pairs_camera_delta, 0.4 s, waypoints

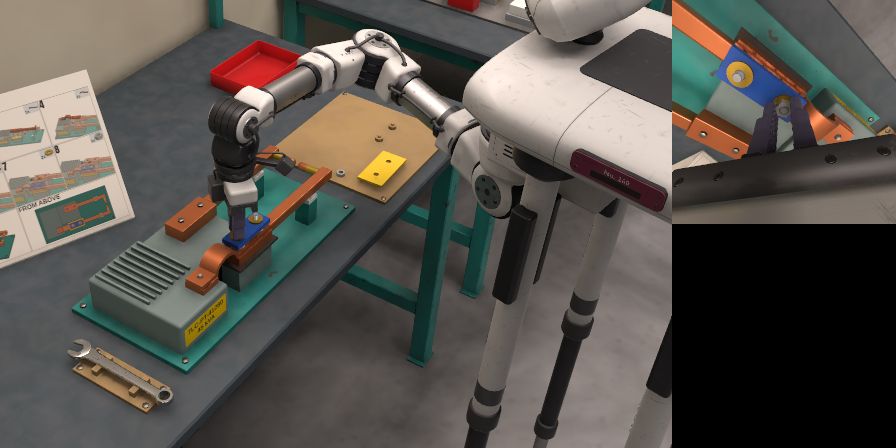R -173 7 1645, -5 78 63, 34 60 -72, 16. Base. Camera 2044, 5 -77 -63

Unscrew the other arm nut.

position x=+1 y=+1 z=+1 rotation rx=+2.5 ry=-43.2 rz=-35.2 grip=-16
